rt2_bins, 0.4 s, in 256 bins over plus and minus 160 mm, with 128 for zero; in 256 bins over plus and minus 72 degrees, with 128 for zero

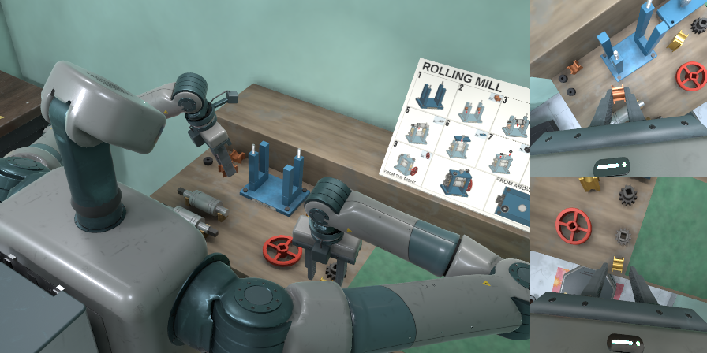R 449 -175 79, 17 3 -98, 16 -99 0, 51. L 600 197 114, 29 -14 -95, -43 -90 0, 27. Base. Camera -285 -491 1008, 65 42 -64, 55 -84 1

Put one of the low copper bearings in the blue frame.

0 128 128 128 128 128 128 154 152 71 158 129 128 150 254 128 128 128
